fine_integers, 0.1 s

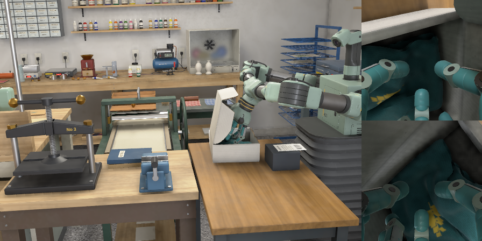R 553 -63 81, 55 13 -83, -80 -21 -56, 34, tips 0 -25 147, 22 13 147, -21 12 146. L 561 21 84, 47 -7 -88, 85 31 43, 34, tips 0 25 147, 21 -13 147, -22 -12 147. Base. Camera 859 1611 622, -6 -96 -27, -100 7 -3
55288,-6315,8082,-20813,16077,-5073,3393,0,-2512,14658,2158,1272,14668,-2148,1224,14637,56052,2124,8401,15982,21576,3219,3369,0,2511,14678,2107,-1254,14671,-2166,-1231,14687,0,0,0

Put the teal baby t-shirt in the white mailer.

55491,-6270,7694,-20813,16080,-5071,3426,0,-2531,14706,2184,1297,14679,-2163,1210,14686,56211,2075,8013,15977,21577,3218,3378,0,2527,14681,2132,-1280,14682,-2130,-1255,14699,-4,2,1
